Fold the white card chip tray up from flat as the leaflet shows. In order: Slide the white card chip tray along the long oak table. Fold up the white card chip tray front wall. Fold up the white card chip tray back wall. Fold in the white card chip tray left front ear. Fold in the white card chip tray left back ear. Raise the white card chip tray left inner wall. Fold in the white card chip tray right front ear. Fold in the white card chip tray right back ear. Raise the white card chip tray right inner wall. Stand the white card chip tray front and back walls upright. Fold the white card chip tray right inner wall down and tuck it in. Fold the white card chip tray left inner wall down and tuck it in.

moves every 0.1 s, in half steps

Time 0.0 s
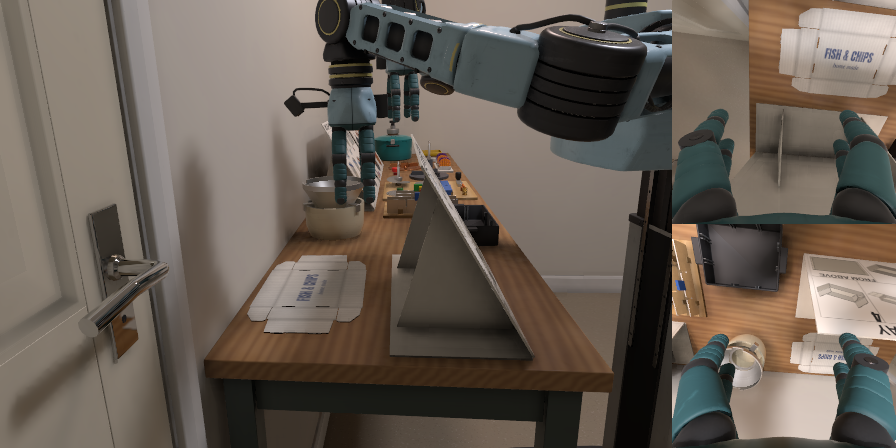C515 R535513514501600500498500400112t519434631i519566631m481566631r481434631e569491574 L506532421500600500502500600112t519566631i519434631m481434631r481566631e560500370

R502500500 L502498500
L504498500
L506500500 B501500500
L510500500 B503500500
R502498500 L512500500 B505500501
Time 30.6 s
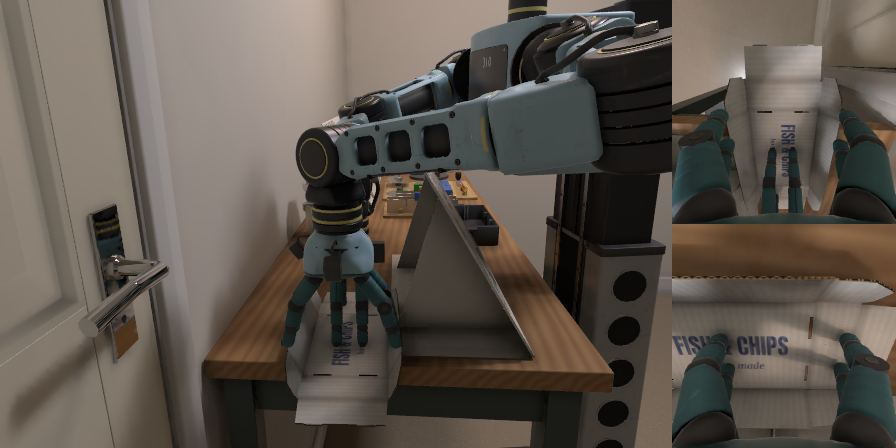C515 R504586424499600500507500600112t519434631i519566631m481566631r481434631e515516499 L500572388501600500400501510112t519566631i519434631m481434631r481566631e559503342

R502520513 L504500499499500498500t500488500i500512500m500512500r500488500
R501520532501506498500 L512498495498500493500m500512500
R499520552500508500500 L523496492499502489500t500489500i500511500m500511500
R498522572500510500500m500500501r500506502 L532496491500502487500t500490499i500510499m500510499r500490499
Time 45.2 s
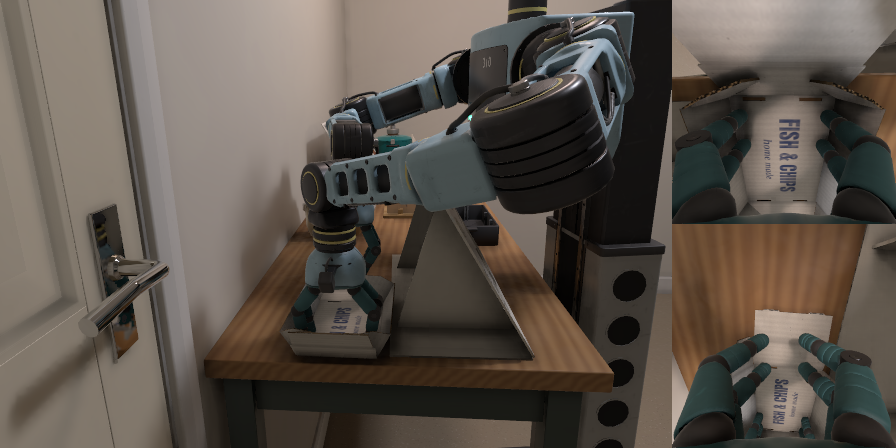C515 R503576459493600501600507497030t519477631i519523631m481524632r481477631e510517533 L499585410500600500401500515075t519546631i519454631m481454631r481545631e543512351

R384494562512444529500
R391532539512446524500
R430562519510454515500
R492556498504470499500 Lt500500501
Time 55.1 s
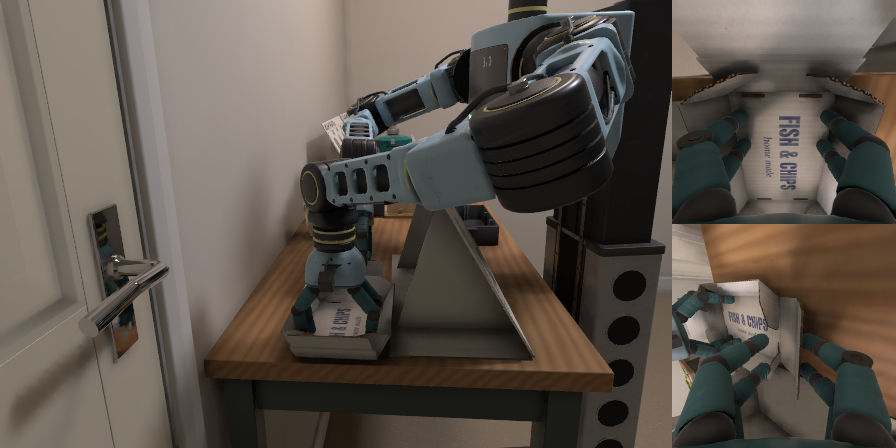C515 R506574455491582443512558581031t519477631i519524631m481524631r481476631e521517563 L499585410501600500401501516075t519546631i519454631m481454631r481546631e543512351

R491454439528500496500i500498500
R492458429524500497500i500498500
R491472418i500498500 Li500500499
R490490412 Lt500501500
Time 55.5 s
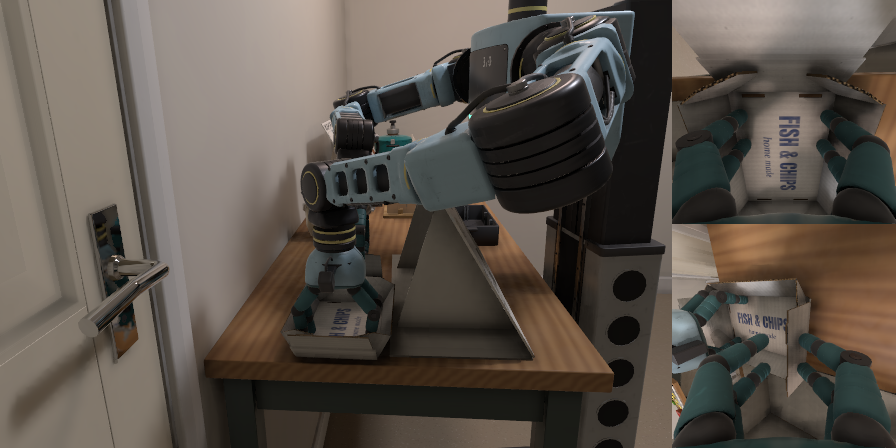C515 R505568444493588453513547587030t519477631i519523631m481523631r481476631e512513548 L499585410500600499401500516075t519546631i519454631m481454631r481546631e543512351

R489506411
R490514426
R496494491
R505470560 Lt500501500i500500501
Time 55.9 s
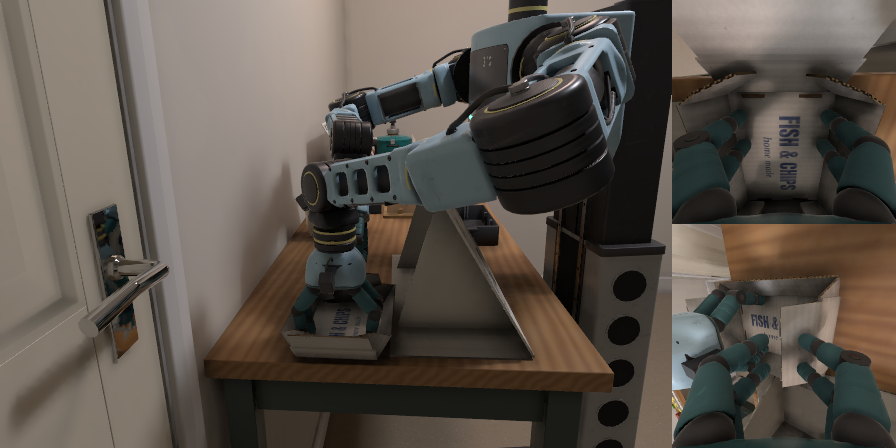C515 R503568435493589454513547588030t519477631i519523631m481523631r481476631e510514536 L499585410500600500401500516075t519546631i519454630m481454631r481546631e543512351

R514468610
R517484628i500501500e536476625 Lm500509501
R518504624m500501500
R518518616502500499500
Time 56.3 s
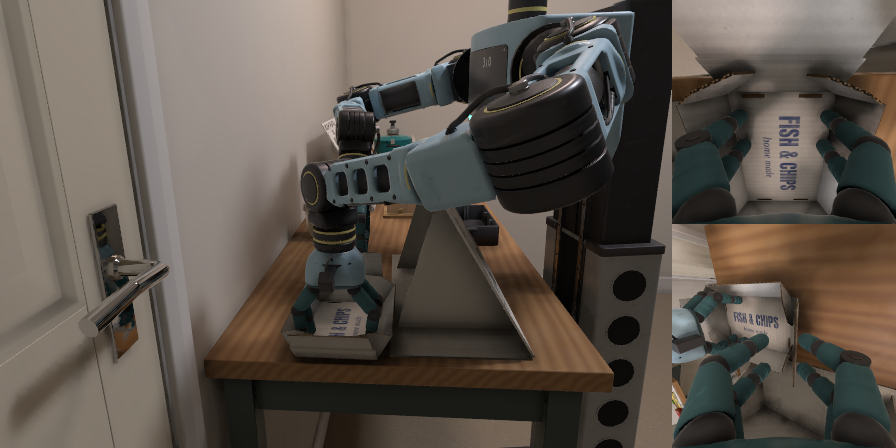C515 R505565453492588453512548587030t519477631i519523631m481522631r481476631e514511554 L499585410500600500401500516075t519546631i519454631m481454631r481546631e543512351

R517530605507500498500
R517536591511500497500
R513530562511500497500
Lr500496501
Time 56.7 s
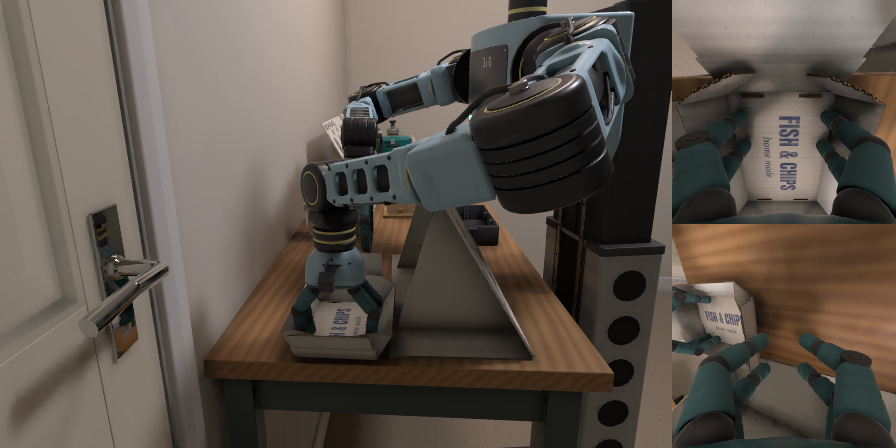C515 R508570468493590457513544589030t519477631i519523631m481523631r481476631e522510567 L499585410500600500401500516075t519546631i519454631m481454631r481546631e543512351

hold
hold
Lm500509502
hold
R498506499t500505500i500495500m500495500r500506500 L500502500t499503500i500498501m500507502r500499501
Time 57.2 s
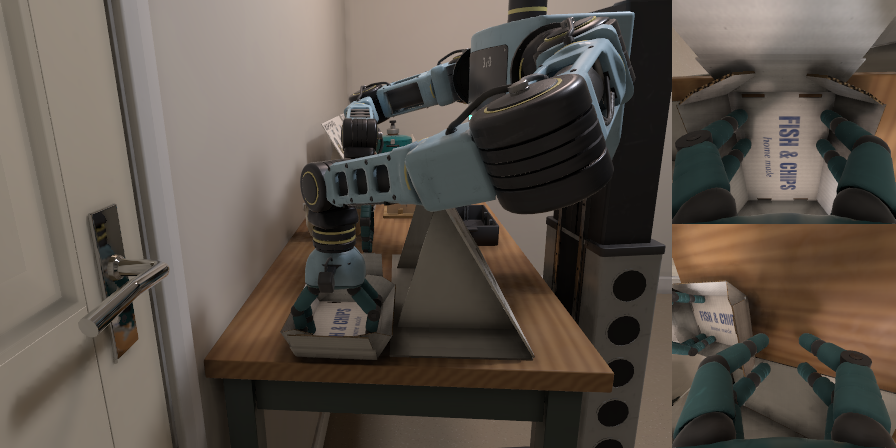C515 R508571469493591458513542590030t519477631i519523631m481523631r481476631e522510567 L499585410501600500401501516075t519546631i519454631m481454631r481546631e543512351

R496518499 L499478502t499504500
R497528497500498500500t500505500i500495500m500495500r500506500 L501452504i500498500m500506501
R501532496t500505500i500495500m500495500r500506500 L502428507499498502500t501500500m500501500r500501500
R505528497t500504500i500495500m500495500 L507432506m500495498r500502499
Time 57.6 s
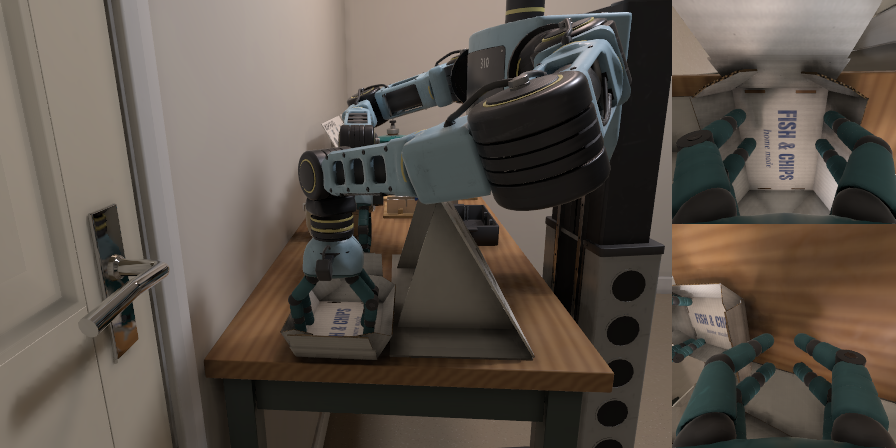C515 R507575469494591458513542590019t519483631i519518631m481518631r481483631e522512567 L498579411500600500401500515081t518549631i519452632m481459633r481545632e543510350

R505518497500500500500t500508497i500488496m500487496r500513495 L505456506m500493498
Rt500502500i500498500m500498500r500501500 Lt500499500
Lr500501500
hold
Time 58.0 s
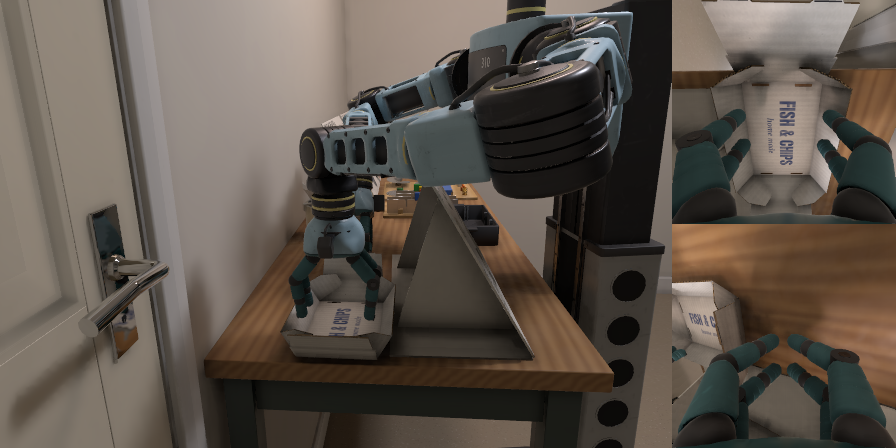C515 R508577468494591458513542590009t519487631i519512630m481512630r481488630e522513566 L499574411500600500401500515080t519548631i519452631m481453631r481547631e543509350

hold
Rr500499500
hold
R503500503
L504500499
hold
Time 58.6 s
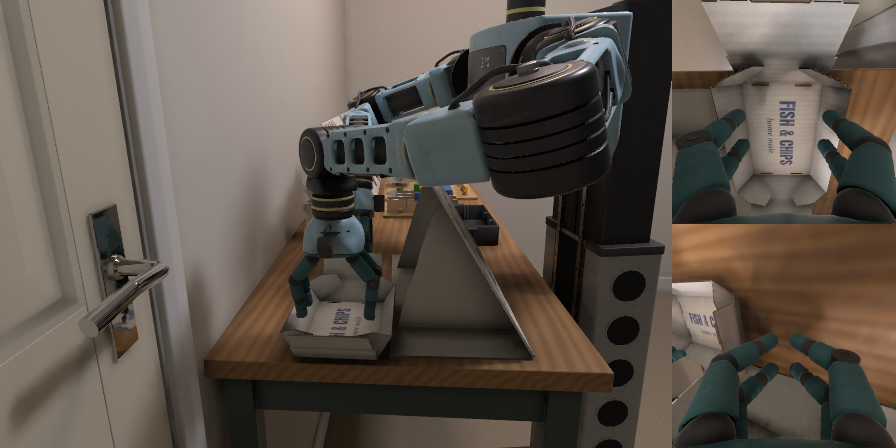C515 R508577469494591458513542590011t519486631i519514631m481514631r481486631e522513566 L499574411500600500401500515080t519548631i519452631m481453631r481548631e543509350

hold
hold
R502498501
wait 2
Lt500507500i500493499m500492500r500508500
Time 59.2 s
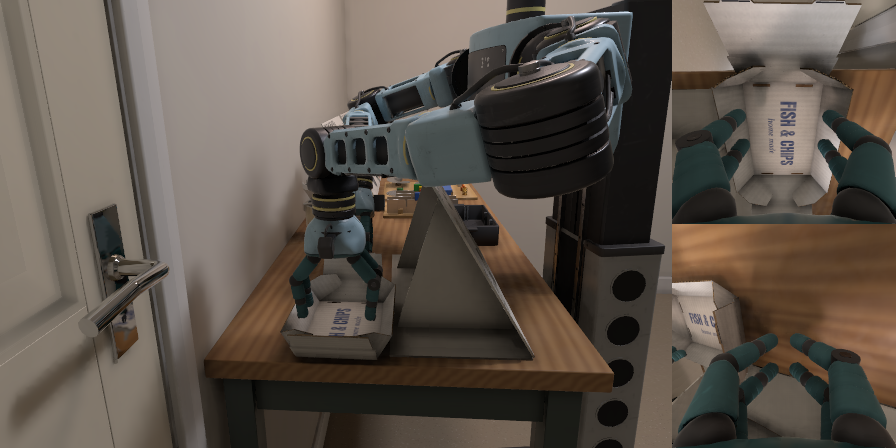C515 R508577469494591458513542590011t519486631i519514631m481514631r481486631e522513566 L499574411500600500401500515080t519548631i519452631m481453631r481548631e543509350

Lt500523496i500477495m500476496r500524496
Lt500536489i500462488m500462488r500538488
Lt500537482i500461482m500461482r500538482
Lt500525485r500527484
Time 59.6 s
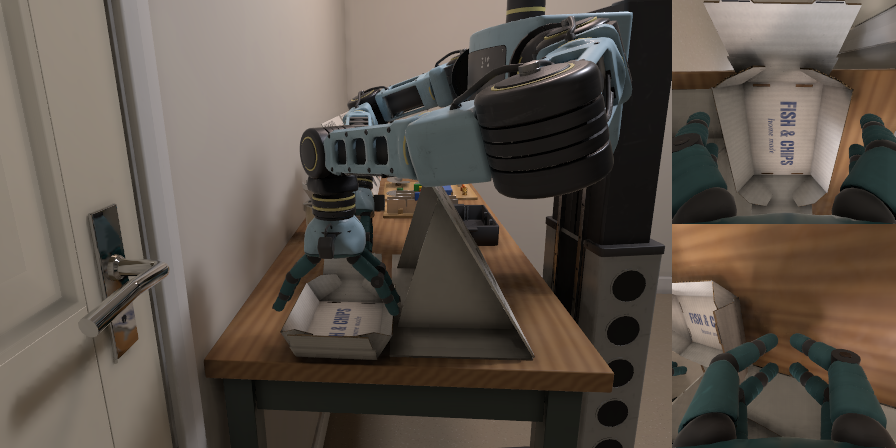C515 R508577469494591458513542590011t519486631i519514631m481514631r481486631e522513566 L499574411500600500401500515112t519587618i519414620m481414619r481585620e543509350

Lr500514490
hold
hold
R502502492 L504518501
R501504484498500501500 L506536502
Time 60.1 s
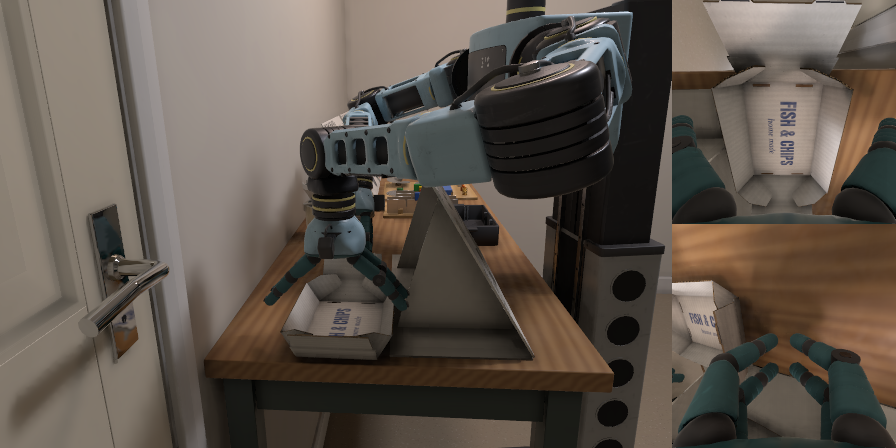C515 R508577468494591458513542590011t519486631i519514631m481514631r481486631e522513566 L499575411500600500401500515112t519595613i519408615m481407614r481595613e543509350

R500504479 L506550502
R500504479498502501500 L504550499
R500502485 L504538499
hold
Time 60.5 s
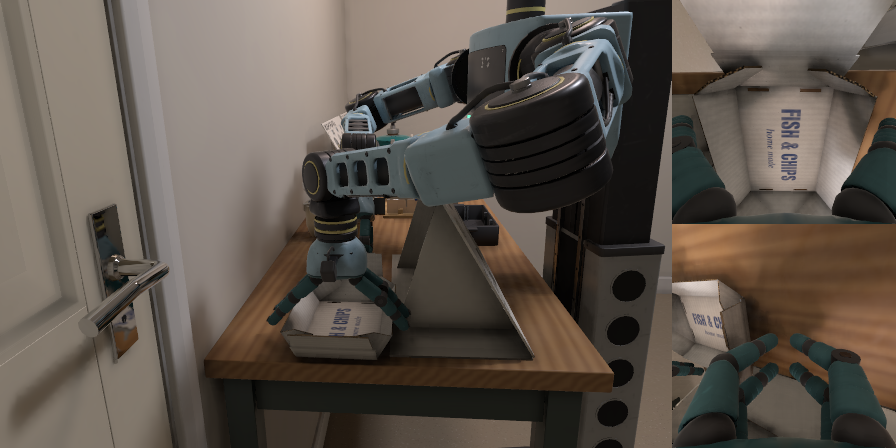C515 R508578465493590457513543589011t519486631i519514631m481514631r481486631e521514564 L500582411500600500401501515112t519595613i519408615m481407614r481595613e543511350

hold
R502500501
hold
hold
R500498494 L499496502500502500500t500494504i500506504m500506504r500494504
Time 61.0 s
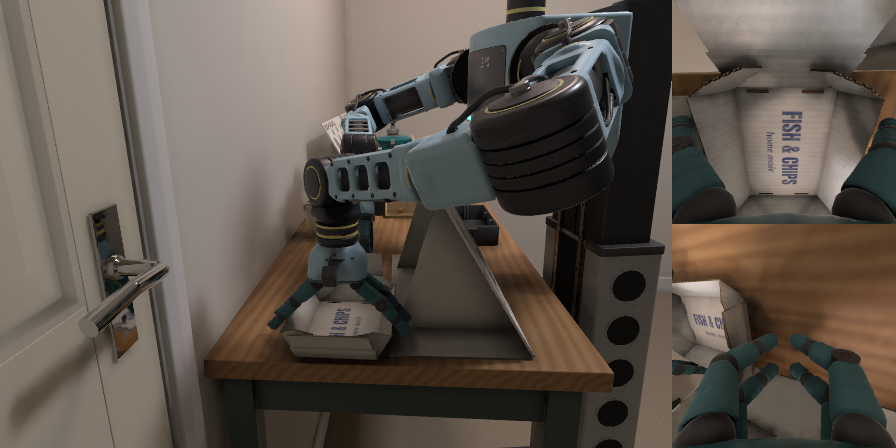C515 R508578465493590457513543589011t519486631i519514631m481514631r481486631e521515563 L500583411500600500401500515112t519595613i519408615m481407614r481595613e543512350

R497496489498500499500 L499492502
R497496482 Lt500495504i500506504m500506504
R497498480496500501500 L502492501t500502499i500499499m500506503r500495503
R499498481 L502494501m500506503r500494503
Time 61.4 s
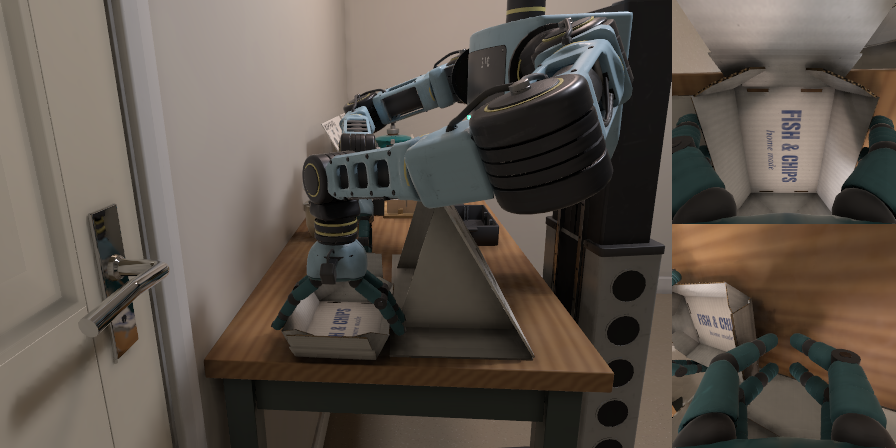C515 R507578462493590456513544589011t519486631i519514631m481514631r481486631e519515561 L499582411500600500401500515112t519589617i519413618m481414619r481588618e543512351

R501496484 L504492501t500498501i500503502m500503502r500497502
R500494485498500501500 L502492501t500494504i500508505m500505503r500495504
R500494487496500501500 L502492501m500504503r500496503
R499494489 L502492501t500495503i500507504m500505503r500494503
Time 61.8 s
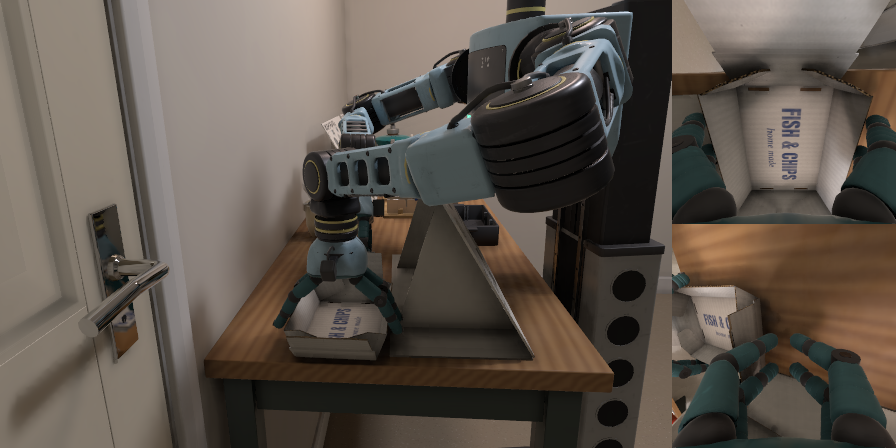C515 R507577459493589455513546588011t519486631i519514631m481514631r481486631e519516560 L499581411500600500401500515112t519586619i519418622m481419622r481583621e543511350

R500494492 Lt500496502i500506503m500505503r500495503
R501492490498500501500 L502494501t500495503i500506503m500506503r500494503e496492501
R501492490496500501500 L502494501t500495502i500507503m500507503r500493503
R501492490 Lt500495502i500506503m500507503r500493503
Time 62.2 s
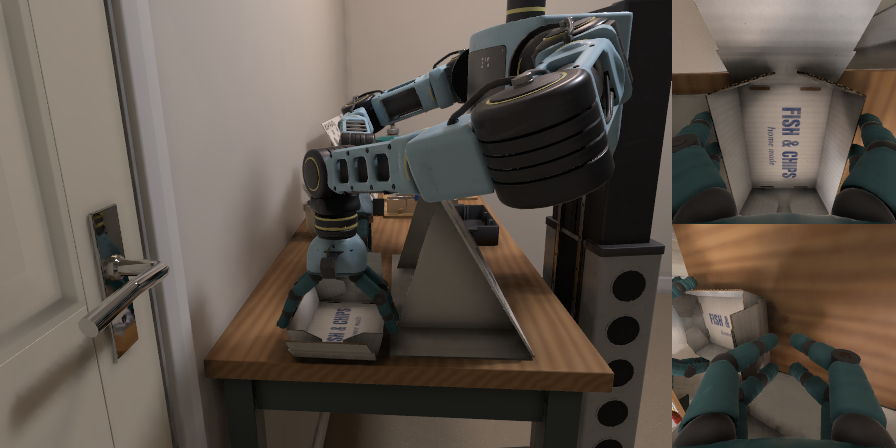C515 R506576458493588453513547587011t519486631i519514631m481514631r481486631e518516559 L500580411500600500401500516112t519580623i519424624m481424625r481578623e543510350

R501492490 Lt500493503i500508504m500508504r500491504
R501492490 Lt500494503i500508504m500508504r500491504
R501494490 L501498502t500495503i500508504m500508504r500491505
R500496492 L501498502t500496502i500508503m500508503r500491504
